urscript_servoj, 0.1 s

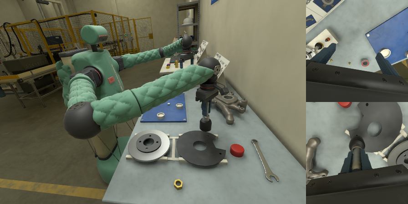R joints 92 56 -84 97 -89 97 -101, 815 -375 164, 0 0 -100, -62 -78 0, 20. L joints 90 49 -75 110 95 -104 18, 726 223 221, 0 0 -100, -69 -73 0, 110. Torso joints 553. Base. Camera 729 -973 535, -24 86 -45, 97 21 -12
servoj([1.6052, 0.9763, -1.4717, 1.6870, -1.5472, 1.6868, -1.7593]) # right
rq_move(209) # right
servoj([1.5673, 0.8639, -1.3044, 1.9229, 1.6525, -1.8156, 0.3113]) # left
rq_move(0) # left
set_torso([0.553])
set_base([0.000, 0.000, 0.0000])

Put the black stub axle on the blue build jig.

servoj([1.6034, 0.9651, -1.4601, 1.7656, -1.5350, 1.6940, -1.6691]) # right
rq_move(255) # right
